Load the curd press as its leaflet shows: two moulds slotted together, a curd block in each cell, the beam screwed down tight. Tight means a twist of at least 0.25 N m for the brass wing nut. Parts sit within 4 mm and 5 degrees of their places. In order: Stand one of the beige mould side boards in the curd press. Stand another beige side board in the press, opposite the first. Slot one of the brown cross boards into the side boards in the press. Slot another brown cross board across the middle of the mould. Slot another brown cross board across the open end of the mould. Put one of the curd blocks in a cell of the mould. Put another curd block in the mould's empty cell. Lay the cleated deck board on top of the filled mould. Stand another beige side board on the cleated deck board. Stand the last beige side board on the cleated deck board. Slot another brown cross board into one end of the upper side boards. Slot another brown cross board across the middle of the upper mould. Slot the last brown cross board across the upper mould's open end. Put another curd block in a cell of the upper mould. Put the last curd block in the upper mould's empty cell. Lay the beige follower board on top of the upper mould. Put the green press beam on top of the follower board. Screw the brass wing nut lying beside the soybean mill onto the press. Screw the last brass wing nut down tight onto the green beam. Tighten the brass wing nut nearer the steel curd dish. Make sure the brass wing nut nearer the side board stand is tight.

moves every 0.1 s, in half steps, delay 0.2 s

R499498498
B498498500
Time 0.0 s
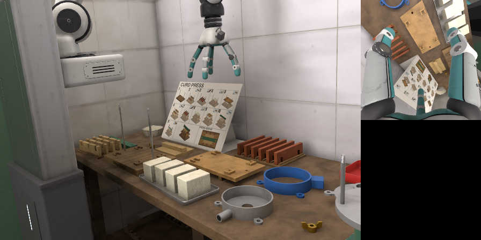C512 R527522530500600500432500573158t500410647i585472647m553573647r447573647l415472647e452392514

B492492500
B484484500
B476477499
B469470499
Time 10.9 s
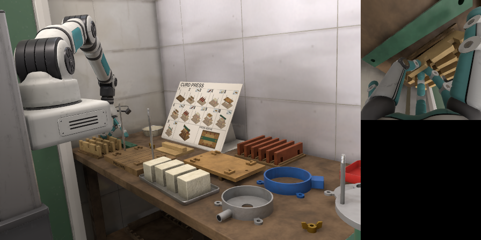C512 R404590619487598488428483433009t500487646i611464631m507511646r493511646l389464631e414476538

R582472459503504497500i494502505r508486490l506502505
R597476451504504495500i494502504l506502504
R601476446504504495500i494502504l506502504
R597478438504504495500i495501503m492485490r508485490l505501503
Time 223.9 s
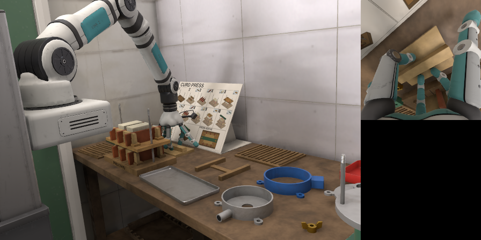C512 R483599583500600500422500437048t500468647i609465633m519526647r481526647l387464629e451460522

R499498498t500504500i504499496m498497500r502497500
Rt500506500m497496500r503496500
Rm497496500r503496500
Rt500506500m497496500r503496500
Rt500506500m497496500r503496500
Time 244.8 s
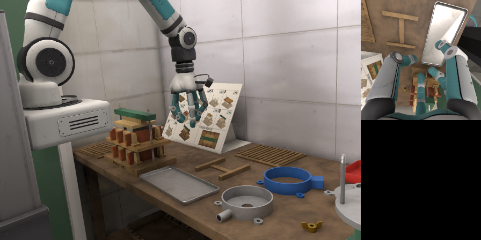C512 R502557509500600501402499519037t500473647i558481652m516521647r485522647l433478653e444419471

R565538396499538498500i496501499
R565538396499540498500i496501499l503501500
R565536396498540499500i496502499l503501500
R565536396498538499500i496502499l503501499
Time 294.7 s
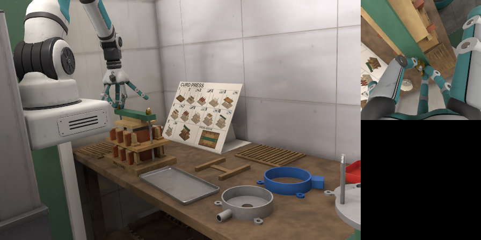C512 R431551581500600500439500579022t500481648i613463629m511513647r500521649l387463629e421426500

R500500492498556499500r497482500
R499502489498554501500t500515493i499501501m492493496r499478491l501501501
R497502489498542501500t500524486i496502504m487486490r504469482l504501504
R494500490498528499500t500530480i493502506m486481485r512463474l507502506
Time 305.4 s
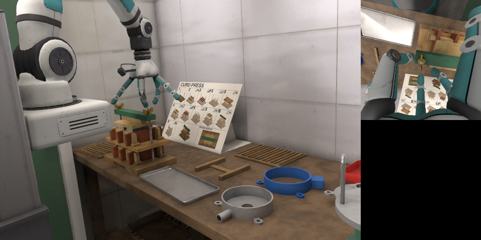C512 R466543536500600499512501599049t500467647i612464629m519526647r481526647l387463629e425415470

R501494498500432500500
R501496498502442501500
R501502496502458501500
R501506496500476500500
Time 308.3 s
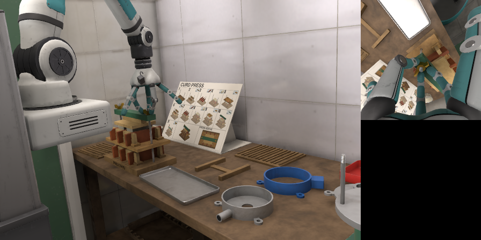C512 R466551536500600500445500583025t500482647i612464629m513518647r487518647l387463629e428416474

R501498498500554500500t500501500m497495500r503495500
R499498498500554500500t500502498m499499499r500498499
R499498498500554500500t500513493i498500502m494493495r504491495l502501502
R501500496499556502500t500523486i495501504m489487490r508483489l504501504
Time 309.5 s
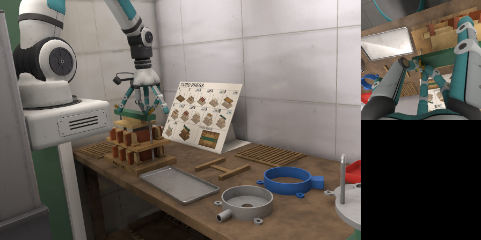C512 R465551536500600500552500585014t500487647i602467638m511510646r500516644l398467638e428416474

Rt502527481i493502504m489484487l507502504
Rt502527480r497475488l506502503
Rt501523484i497501502m491486490r502480490
Rt501510494i501500500m496494496r499491496l499500500
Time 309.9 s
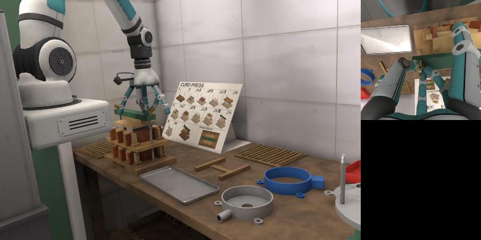C512 R465551536500600499541501591012t500487647i594469643m508511645r496515645l406469643e428416475

Rt500499500i503499499m500501500r499500500l497499498
R502496494r499500500
Ri501500499m500501500r498500501
R501496496t500500499i500500499r498500500
R501494496t500498499m500501499r497501500
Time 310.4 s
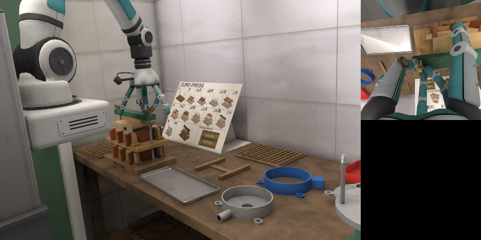C512 R465551536500600499541501591017t500484647i595469643m510513646r497517645l406470643e428416474

R501488496t500493499i505498497m502504499r493503500l495498498
R501480496t500489499i511496493m505508500r489508500l491497495
R501470496t500488500i514496490m507510501r483510501l489496492
R501464496t500490500i512497491m507511501r481512500l489497492
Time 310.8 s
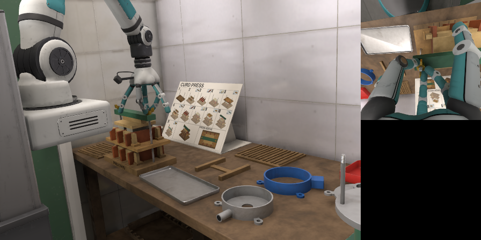C512 R465550536500600499541501591021t500482647i595469642m511514646r495519645l404469642e427416473

R499474496i508498493m505507501r486507501l490497492
R499488498i505498496r498501501
Ri503499497m501501500r504497501
Rr505495501l499500498
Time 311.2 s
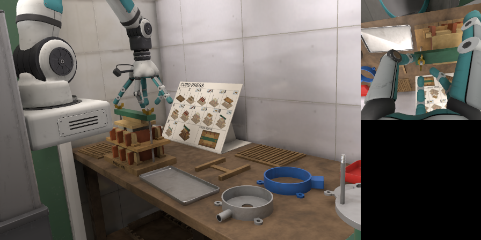C512 R465544536500600499541500591048t500469646i609465633m517524646r478529645l392465633e425415470

hold
Ri503499497l498499498
R501492496i504499496l496499496
R499476496l496499496
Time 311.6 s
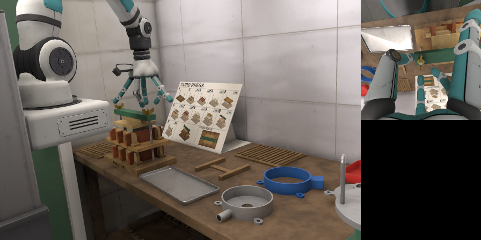C512 R465543536500600499541501591049t500468646i609465633m519526647r480527647l390465632e425415470

R496454493i504499496
R485432485l498499498
R475420478i504498496
R470420475l497499497
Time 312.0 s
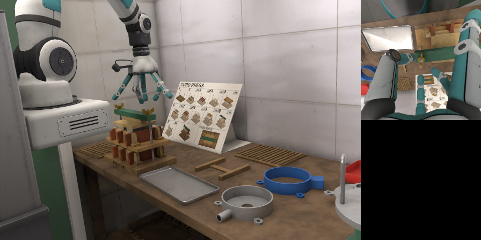C512 R465538536500600499541500591049t500468646i610465632m519526647r481526647l389464631e423414466

R472432475
R478452481
R487472488i501500499
R495488495i501500499
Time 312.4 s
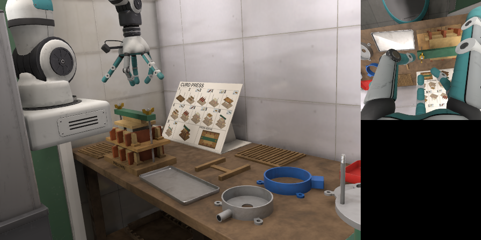C512 R459522531501600500541500591049t500468646i612463630m519526647r481526647l389464631e414413452

hold
hold
hold
hold
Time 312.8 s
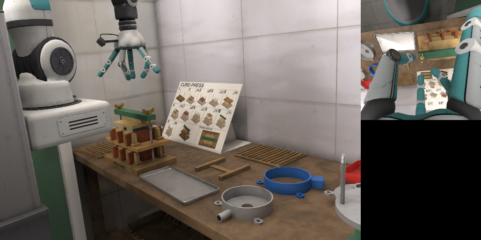C512 R457518530500600499541500591049t500468646i611464631m519526647r481526647l389464631e413413449

hold
R503500497
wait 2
R490504514500486500500
R479512531500470500500
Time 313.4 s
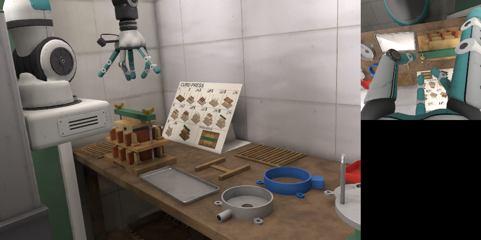C512 R457519530500600499541501591049t500468646i611464631m519526647r481526647l389464631e413413449

R468520553500452500500
R459526570502438501500
R454534582502434501500
R451538590502434501500
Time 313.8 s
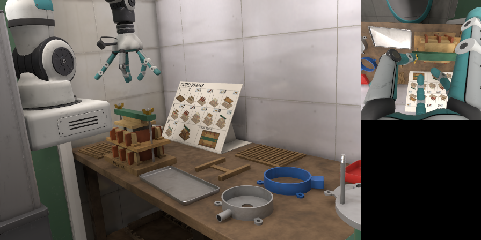C512 R453521536500600499520501598049t500468646i611464631m519526647r480526647l389464631e415413454

R455542593502436501500
R457542594502438501500
R457542592502440501500
R460540588502444501500
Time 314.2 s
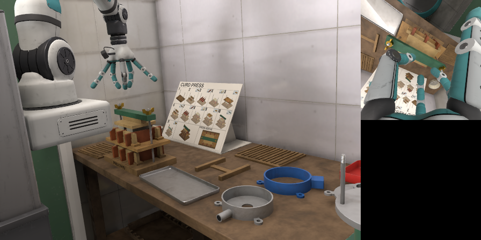C512 R444528554501600499477501597049t500468646i611464631m519526647r480526647l389464631e420415472

R466534576502452501500
R473530559502462501500
R484526535502478501500
R492522512502490501500
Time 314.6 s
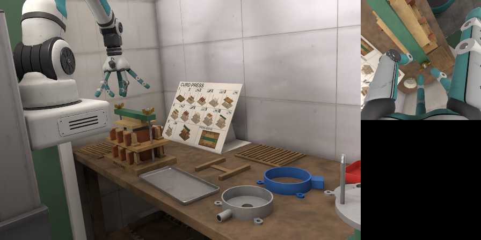C512 R434539576501600499435501576049t500468646i611464631m519526647r480526647l389464631e421421490

R500512500
R501502498
hold
hold
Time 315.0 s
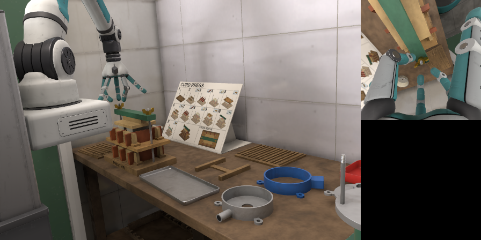C512 R432544581501600500427501568049t500468646i611464631m519526647r480526647l389464631e420424496

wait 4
R499506496
R497516495
R497524495
R499524496
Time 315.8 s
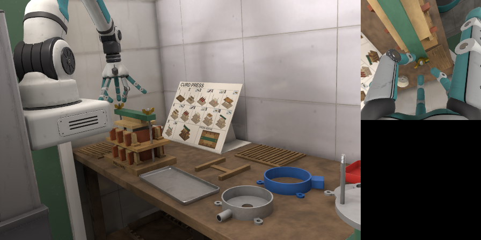C512 R432544581501600500427500568049t500468646i611464631m519526647r480526647l389464631e420424496

R499520496
R501514496
R501508498
hold
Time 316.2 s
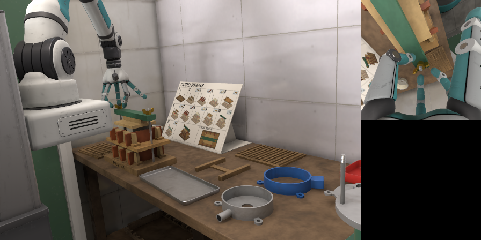C512 R431550580500600500427500568049t500468646i611464631m519526647r480526647l389464631e421426499

hold
hold
R499498496502504501500t500503500m498497500r503497500l498499498
R499498498502510501500t500504500m497496500r504496500
R501496498500512500500t500504500m497496500r504496500
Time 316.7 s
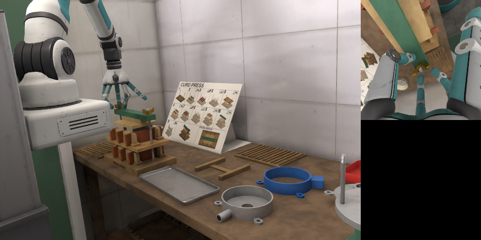C512 R431551580501600500427500568049t500468646i611464631m519526647r480526647l389464631e421426500

R501496498500512500500t500504500m497496500r504495499
R501498496500516500500t500504500m497496500r503495499
R499498496500518500500t500504500m497496500r503495500
R499498496500520500500t500504500m497496500
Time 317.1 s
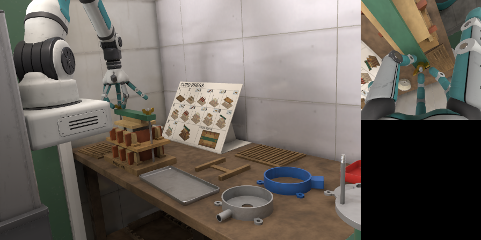C512 R431551581500600500432500573040t500472646i611464631m516523647r484522647l387464630e421426499

R499498498500524500500t500504500m497496500r503496500
R501498498500532500500t500504500m497496500r503496500
R501498498500540500500t500504500m497496500r503496500
R501498496502544501500t500504500m497495500r503496500
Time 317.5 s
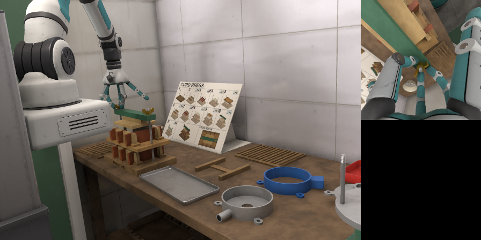C512 R431551580500600500443500582029t500477646i611464631m513518647r487517647l387463629e421426499

R499498496502546501500t500504501m497495500r501499500
R499498496499542502500t500504500m496495499
R501498496499538502500t500505500m499500499
R501498496500536500500t500506496i501500499m496495496r503492496
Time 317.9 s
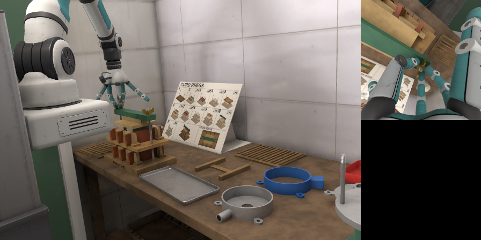C512 R431551581500600501475499597018t500482647i611464631m510513647r491515648l387463629e421426499

R501498496500532500500t500515490i499500501m490488491r507483491l503501502
R501498496500532500500t500523483i496501504m485481485r510476484l506502505
R503498497500532500500t500524483i494502505m485481485r508476485l508503507
R504496495500532500500i493502506r506477486l506502505
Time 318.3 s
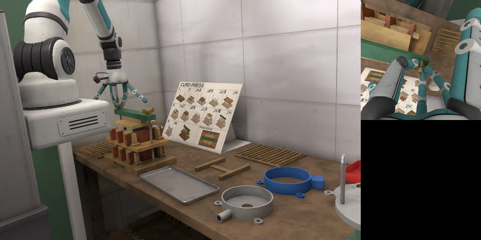C512 R431551581500600500502500600015t500485646i610464631m509512646r495516646l388464630e421426499

R502496494500532500500i494502505r503477488l503501502
R501496496500534500500i494502504m483483485r500476488l502501501
R499496496502534501500i496501503r497475489l502500501
R499496496502526501500t501523484m480485485r494474490l504501503
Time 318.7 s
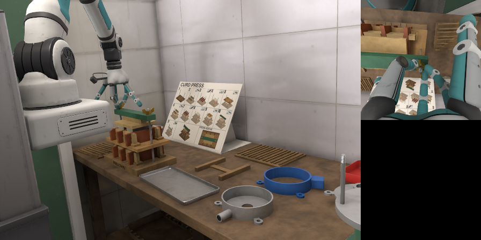C512 R431551581500600500522500598013t500485645i604466637m511509646r501515644l398467638e421426500

R499498498500490500500t501524484i497501502r491473490l506502503
Rt502524483i499500500m479486485r488472490l504501502
Rt502524483m479486485r489472490l501500500
Rt502524483i499501501r490472489l503501502
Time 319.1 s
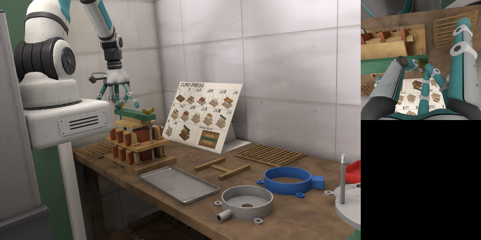C512 R432551581500600499533501594015t500485646i600467640m513508646r504516644l402468641e421427500

Rt503524483i495502503r489472489l504502502
Rt501514492i497501502m489491493r494484495l502501501
R499496496t500501500i501499499m499499500r500498500l498499499
Rt500499500m500501500r500501500
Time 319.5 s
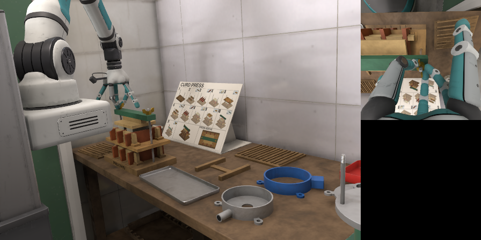C512 R431551581500600499530501595014t500485646i598468641m512508646r503515644l406470643e421427500

Rr499500500
Rt500499499m499501499
Rm499501499r497499499
Rt500495500m501503500r495502500
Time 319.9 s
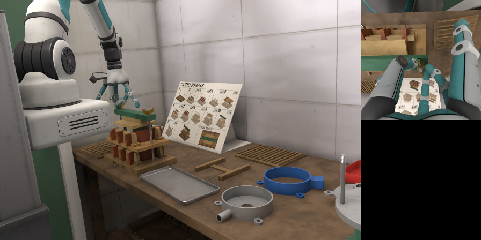C512 R432551581500600499531501595019t500483646i598468641m514509647r504518645l404469642e421426500

Rt500490500i507498495m502509500r487506501l492498494
Rt500485500i510497493m504511500r483510501l488496491
Rt500482500i510497493m504513500r475510502l487496490
Rt500489500i508498493m504510500r476508501l490497492
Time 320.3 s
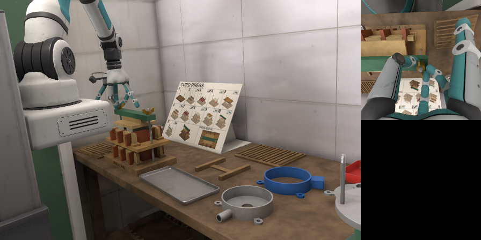C512 R431551581500600500531500595029t500476646i601467639m515514646r499522644l401468640e421426500

Rt500499501i505499495r483504501l494498495
Rt500504501m501503500r498499501l496499497
R501496498i502499498r505496501
Rr507496501l499500499
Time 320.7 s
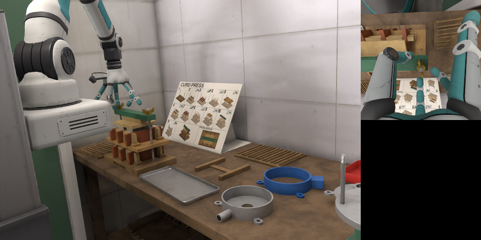C512 R431551580500600500532500595056t500464646i608465634m519525646r474531645l389464631e421426500

R499496498
R499488496
R499476496r501499500l497499497
R501460496l497499497
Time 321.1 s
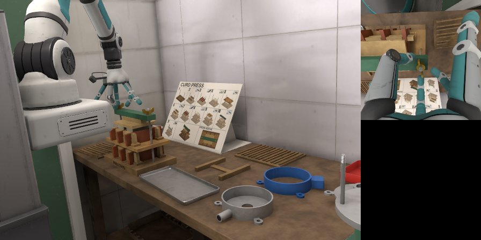C512 R431550581500600500532500595050t500467647i607465634m519526646r480527647l389464631e421426500

R501442498l496499496
R494430492l497499497
R482422484
R473422478
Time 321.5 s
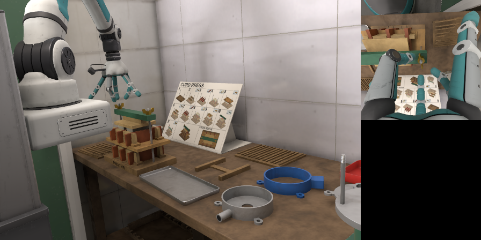C512 R431543580500600500532500595049t500467647i607465634m519526646r481526647l389464631e420424496

R470430475l498499498
R472444475
R480460482
R489476488l500500499
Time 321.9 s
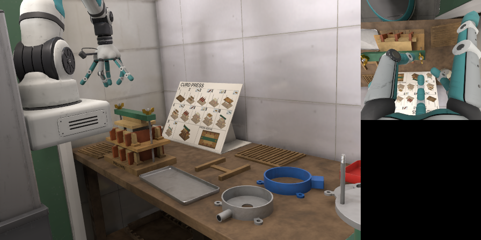C512 R426527577500600500532500595049t500467647i607465634m519526646r481526647l388464630e418419485

R495490495
hold
Rl498499498
Rl498499498
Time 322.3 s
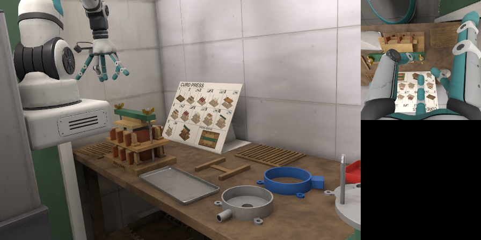C512 R423521574500600500532500595049t500467647i607465634m519526646r481526647l390464632e417417481

hold
Ri504499497l496499497
hold
Rl498499498
Ri503499497
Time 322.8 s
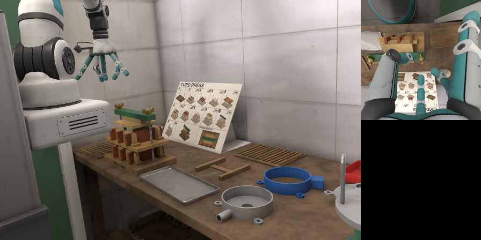C512 R423521574500600500532500595049t500467647i609464633m519526646r481526647l389464631e417417481

hold
hold
hold
hold
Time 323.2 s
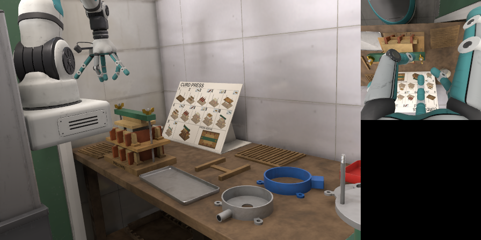C512 R423521574500600500532500595049t500467647i612464630m519526646r481526647l387463629e417417481

hold
hold
hold
hold
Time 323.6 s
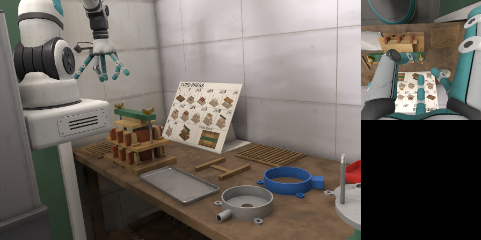C512 R423521574500600500532500595049t500467647i612463629m519526646r481526647l387463629e417417481

done
